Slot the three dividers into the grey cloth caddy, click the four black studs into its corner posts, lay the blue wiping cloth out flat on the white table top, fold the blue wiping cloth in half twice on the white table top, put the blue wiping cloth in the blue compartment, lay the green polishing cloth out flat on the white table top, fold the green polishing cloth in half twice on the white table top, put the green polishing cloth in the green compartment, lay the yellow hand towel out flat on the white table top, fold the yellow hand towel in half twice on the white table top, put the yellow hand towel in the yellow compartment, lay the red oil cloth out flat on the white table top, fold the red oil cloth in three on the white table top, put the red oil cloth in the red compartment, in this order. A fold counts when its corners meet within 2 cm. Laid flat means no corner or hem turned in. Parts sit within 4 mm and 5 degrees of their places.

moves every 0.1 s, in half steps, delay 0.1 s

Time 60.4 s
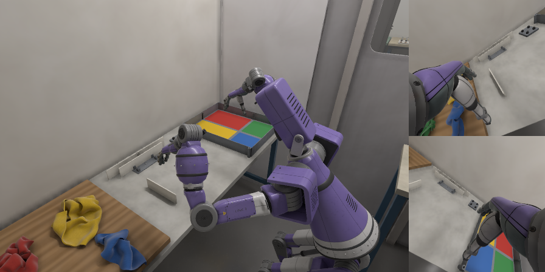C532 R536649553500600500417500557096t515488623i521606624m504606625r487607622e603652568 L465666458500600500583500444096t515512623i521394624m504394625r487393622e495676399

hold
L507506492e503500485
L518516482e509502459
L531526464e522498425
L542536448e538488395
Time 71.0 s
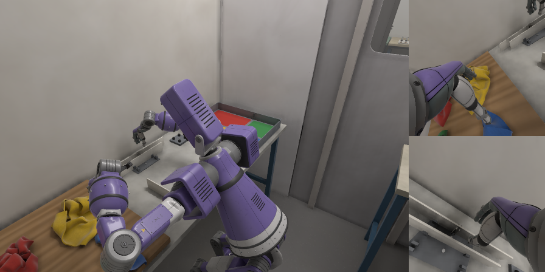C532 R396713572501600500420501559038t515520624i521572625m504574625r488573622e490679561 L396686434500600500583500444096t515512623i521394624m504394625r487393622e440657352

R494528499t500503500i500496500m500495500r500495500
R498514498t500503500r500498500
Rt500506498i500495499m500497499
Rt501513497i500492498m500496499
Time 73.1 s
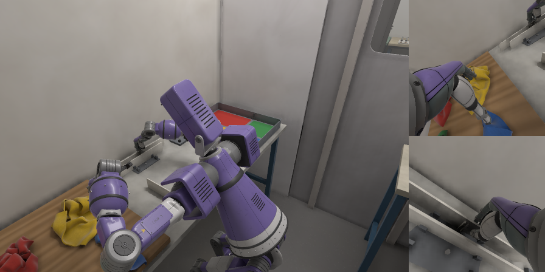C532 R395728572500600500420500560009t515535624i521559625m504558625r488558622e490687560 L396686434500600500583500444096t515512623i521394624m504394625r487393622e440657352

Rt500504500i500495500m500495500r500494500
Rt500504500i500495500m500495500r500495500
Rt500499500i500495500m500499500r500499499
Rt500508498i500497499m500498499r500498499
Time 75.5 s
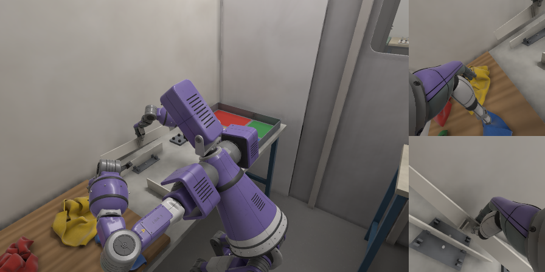C532 R400702569500600500420500560000t517540624i520555625m504552625r488550621e492675563 L396686435500600500583500444096t515512623i521394624m504394625r487393622e440657352

hold
R508498500
R521496503498498502500
R541494507499494504500
R559490507499492504500t501533482i499477488
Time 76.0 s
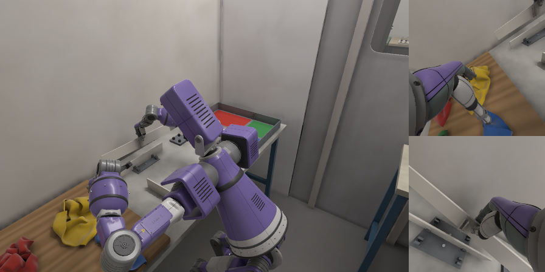C532 R402701569500600500419500559000t517540624i520555625m504552625r488550621e494676564 L396686434500600500583500444096t515512623i521394624m504394625r487393622e440657352

R569488505499492504500e571502533
R566488502499492504500
R566486502499490504500
R568486503497490505500
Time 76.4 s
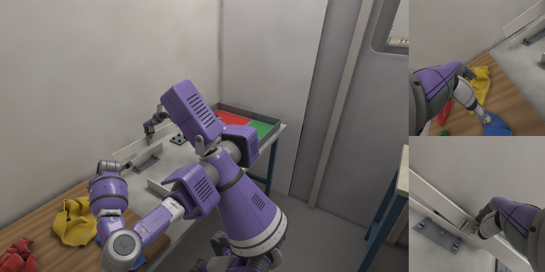C532 R415699571496600500416496554000t517540624i521554625m504552625r488550621e508677571 L396686435500600500583500444096t515512623i521394624m504394625r487393622e440657352

R572486502497492505500
R572490500497492503500
R572490502498490502500
R569488505499490504500t500533482i498478489
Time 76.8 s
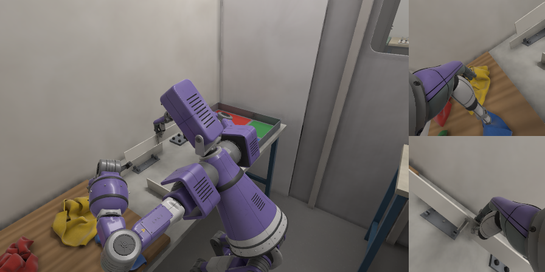C532 R430697571492600498413494549000t517540624i521554625m504552625r488550621e524678575 L396686435500600500583500444096t515512623i521394624m504394625r487393622e440657352

R571488505497492505500
R572488502497492505500
R566488502499492504500
R547492500498494502500
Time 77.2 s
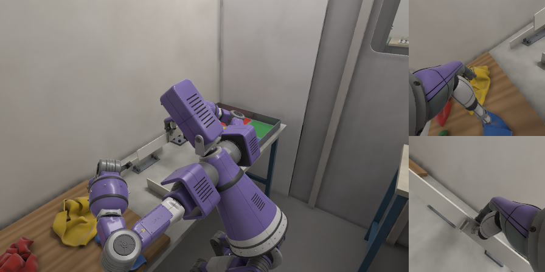C532 R446694572488599497410491543000t517540624i520554625m504552625r488550621e542676575 L396686435500600500583500444096t515512623i521394624m504394625r487393622e440657352

R529496500498496500500
R512496499
R502498502
hold
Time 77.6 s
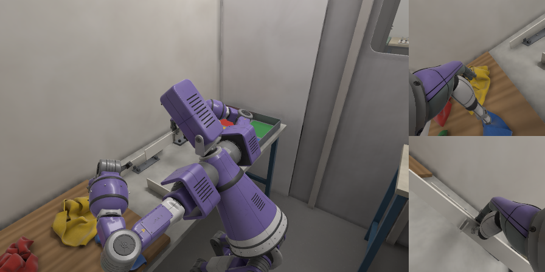C532 R453693571487599496409490540000t517540624i520554625m504552625r488550621e551674574 L396686434500600500583500444096t515512623i521394624m504394625r487393622e440657352

hold
Rt499533482i499477488r500499500 B499499500
B499497500
B498495500
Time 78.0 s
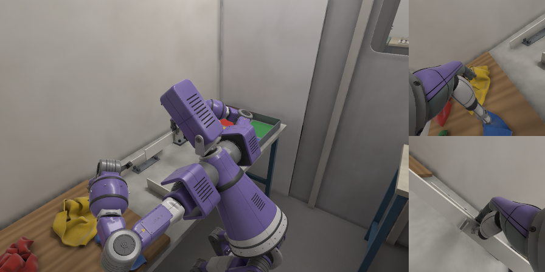C532 R453693572488599496409490540000t516540623i520554625m504552625r488550621e551674574 L396686435500600500583500444096t515512623i521394624m504394625r487393622e441657352

B497492500
B495490500
B494487500
B493484500
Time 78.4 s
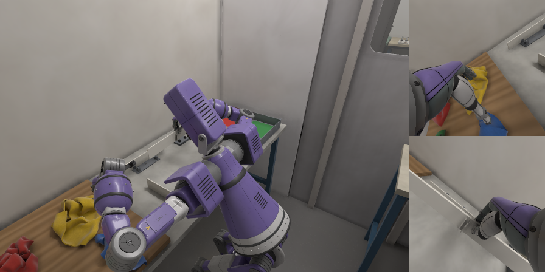C532 R456693574488599496409490540000t516540623i520554625m504552625r488551621e554674576 L399686437500600500583500444096t515512623i521394624m504394625r487393622e443657354

B492482500
B491480500
B490477500
B489475500
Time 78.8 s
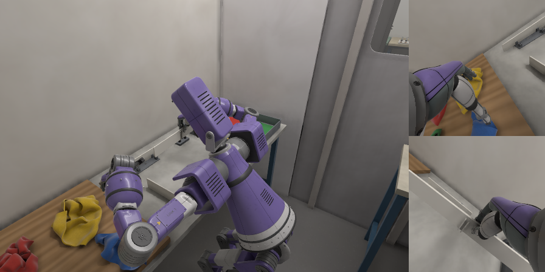C532 R464693579488599496409490540000t516540623i520554625m504552625r488551621e561674581 L407686441500600500583500444096t515512623i521394624m504394625r487393622e451657358

B488473500
B487471500
B487469500
Rt499532483r500498499 B486467500
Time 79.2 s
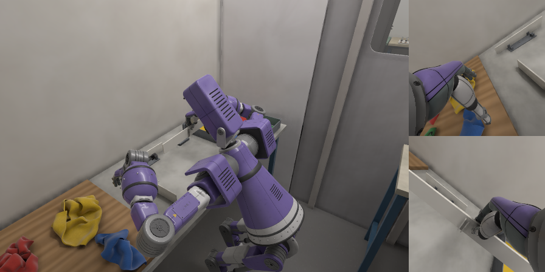C532 R475693586488599496409490540000t516540623i520554625m504552625r488551621e572674587 L418686449500600500583500444096t515512623i521394624m504394625r487393622e461657365

B485466500
B484465501
B484464501
B484463500
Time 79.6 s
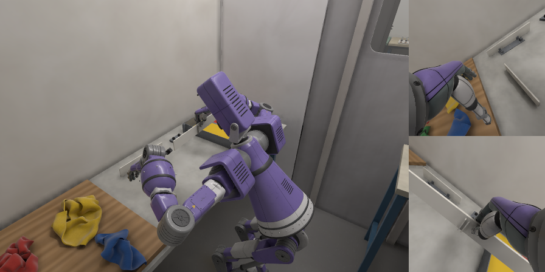C532 R489693594487599496409490540000t516540624i520554625m504552625r487550621e586674596 L433686457500600500583500444096t515512623i521394624m504394625r487393622e475657373

B484462500
B483461500
B483461500
B482461500
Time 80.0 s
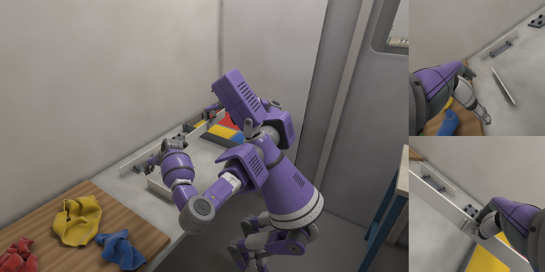C532 R505693604487599496409490540000t516540624i520554625m504552625r487550621e601674606 L448686467500600500583500444096t515512623i521394624m504394625r487393622e491657383

B482460500
B483461500
B483461500
B483461500
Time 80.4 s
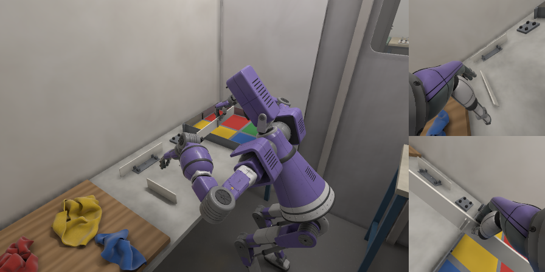C532 R521693614487599496409490540000t516540624i520554625m504552625r487550621e617674616 L464686477500600500583500444096t515512623i521394624m504394625r487393622e507657393

B483461500
B483462500
Rt498532483i499476488r500499500 B484464500
B485465500
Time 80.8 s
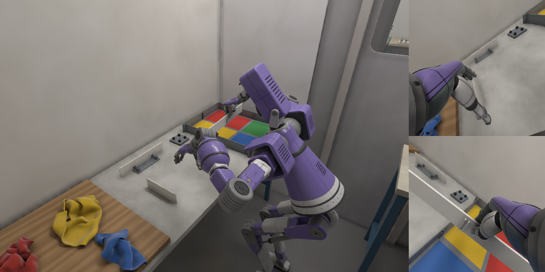C532 R536693624487599496409490540000t516540624i520554625m504552625r487550621e633674626 L480686487500600500583500444096t515512623i521394624m504394625r487393622e523657403

B485466501
B486467501
Rt498532483r501497499 B487470500
B487471500
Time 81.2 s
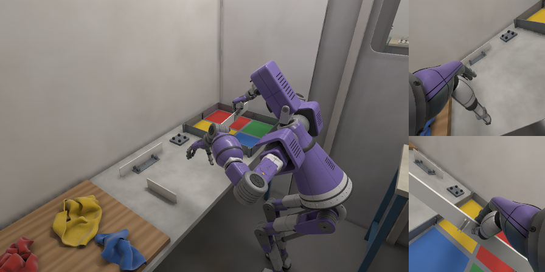C532 R550693633487599496409490539000t516540624i520554625m504552625r487551622e646674634 L494686495500600500583500444096t515512623i521394624m504394625r487393622e536657412

B488473500
B489475500
B490477500
B491479500
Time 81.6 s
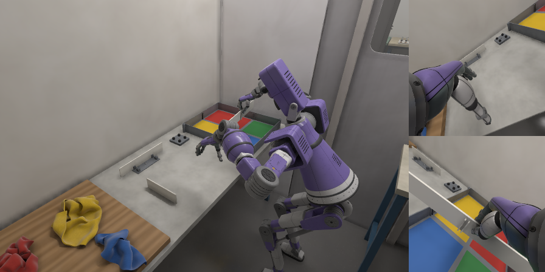C532 R560693639487599496409490539000t516540624i520554625m504552625r488550622e657674641 L504686502500600500583500444096t515512623i521394624m504394625r487393622e547657418

B492482500
B493484500
B494487500
B495490500
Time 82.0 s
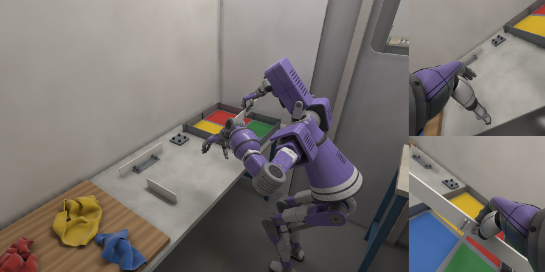C532 R567693644487599496409490539000t516540624i520554625m504552625r488550622e665674646 L511686506500600500583500444096t515512623i521394624m504394625r487393622e555657423

B497492500
B498495500
hold
hold
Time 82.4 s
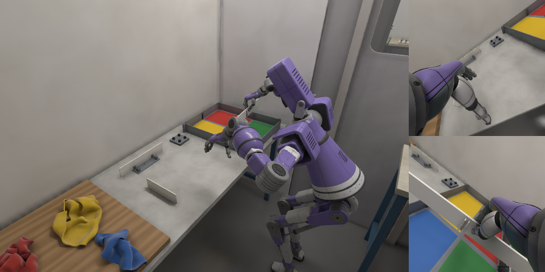C532 R570693645487599496409490539000t516540624i520554625m504552625r488550622e668674648 L514686508500600500583500444096t515512623i521394624m504394625r487393622e558657425

R497504503
R494512510500502500500
R491520516500504500500
R490524519
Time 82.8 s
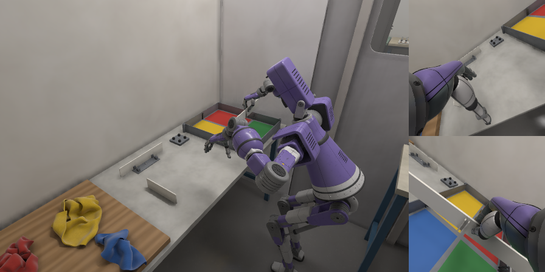C532 R569695647487599496409490540000t516540624i520554625m504552625r488550622e668675648 L514686508500600500583500444096t515512623i521394624m504394625r487393622e558657425

R488526519500504502500
R486528521
R486528521500504500500
R486526521502504500500
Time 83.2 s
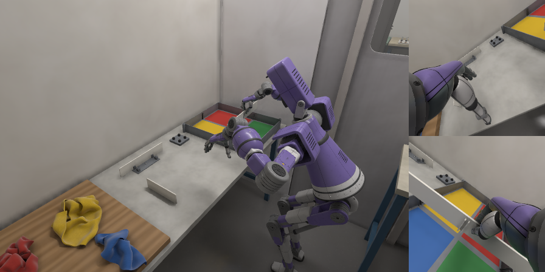C532 R566701651487599496410490543000t515540624i520554625m504552625r488550622e667677648 L514686508500600500583500444096t515512623i521394624m504394625r487393622e558657425

R486526520502504502500
R486526520500504502500
R489518515500504500500
R492512512
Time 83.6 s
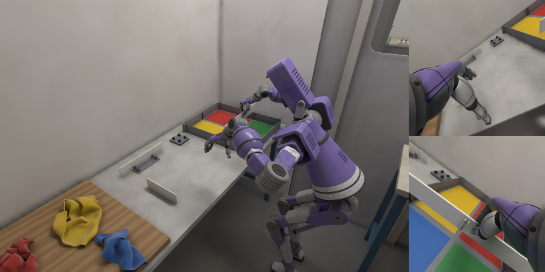C532 R563707656487599497411489545000t515540624i520554625m504552625r488550622e665680648 L514686508500600500583500444096t515512623i521394624m504394625r487393622e558657425

R495506505
R498502500500502502500
hold
R502498500500500500500
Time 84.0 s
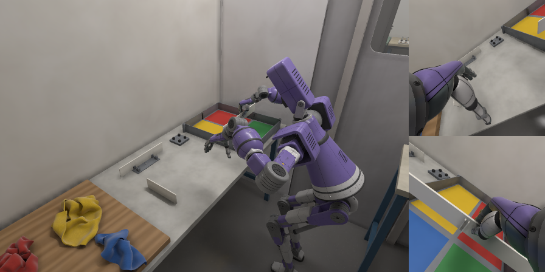C532 R562708656486599498412489546000t515540624i520554625m504552625r488550622e664680648 L514686508500600500583500444096t515512623i521394624m504394625r487393622e558657425

hold
hold
R500502502
R498504502
R496504501
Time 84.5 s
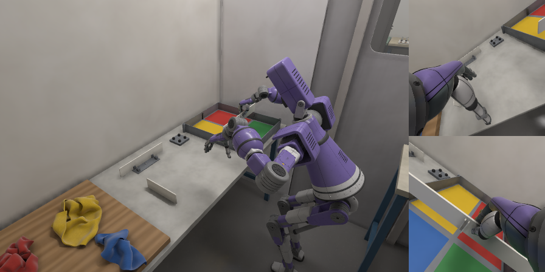C532 R562708657486599498412489546000t515540624i520554625m504552625r488550622e664680648 L514686508500600500583500444096t515512623i521394624m504394625r487393622e558657425

R496506499
R498508498
R500510500
R500510500
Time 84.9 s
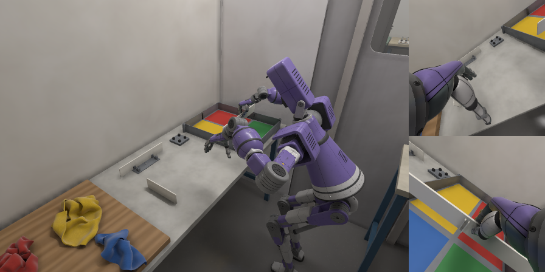C532 R562710657487599498412489546000t515540624i520554625m504552625r488550622e663681648 L514686508500600500583500444096t515512623i521394624m504394625r487393622e558657425

R500510500
R500508500
R500506500
hold
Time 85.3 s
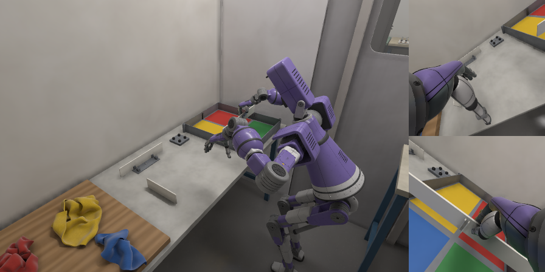C532 R562712657486599498412489546000t515540624i520554625m504552625r488550622e664682648 L514686508500600500583500444096t515512623i521394624m504394625r487393622e558657425

hold
hold
R500500500
R500502500
R500506500
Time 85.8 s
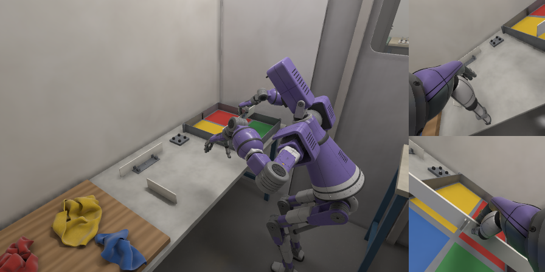C532 R562712657486599498412489546000t515540624i520554625m504552625r488550622e664682648 L514686508500600500583500444096t515512623i521394624m504394625r487393622e558657425

R500508500t497531484i498476487m500491496
R500508500
R500508500
R500508500i497478488
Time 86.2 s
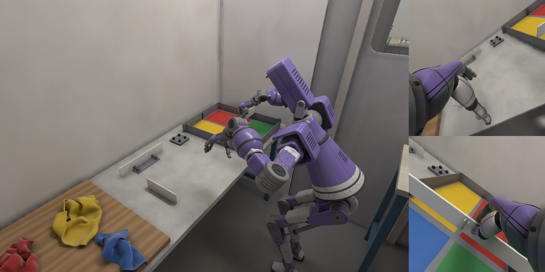C532 R562714657486599498412489546000t515539624i522554625m503552625r488550622e664682648 L514686508500600500583500444096t515512623i521394624m504394625r487393622e558657425

R500506500
R500506500
R500508500
R500510500
